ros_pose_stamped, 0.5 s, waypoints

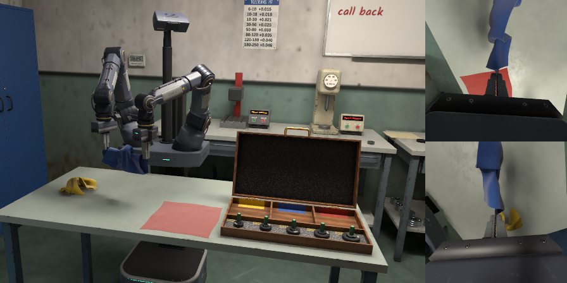R 461 -132 216, 0 0 -100, 95 -32 0, 2. L 536 88 215, 0 0 -100, -95 32 0, 2. Base. Camera 1871 603 636, -96 -17 -24, -18 98 3
right_pose: {position: {x: 0.4607, y: -0.1323, z: 0.2165}, orientation: {x: -0.813, y: -0.582, z: 0.000, w: 0.001}}
right_gripper: {position: 0.0021}
left_pose: {position: {x: 0.5360, y: 0.0875, z: 0.2150}, orientation: {x: 0.582, y: -0.813, z: 0.000, w: 0.002}}
left_gripper: {position: 0.0021}
base: {forward: 0.0000, left: 0.0000, turn_left: 0.000}

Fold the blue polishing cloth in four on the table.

right_pose: {position: {x: 0.4309, y: -0.1352, z: 0.2485}, orientation: {x: -0.893, y: -0.449, z: 0.000, w: 0.003}}
right_gripper: {position: 0.0000}
left_pose: {position: {x: 0.5697, y: 0.0514, z: 0.2480}, orientation: {x: 0.446, y: -0.895, z: 0.000, w: 0.000}}
left_gripper: {position: 0.0001}
base: {forward: -0.0002, left: -0.0002, turn_left: 0.000}
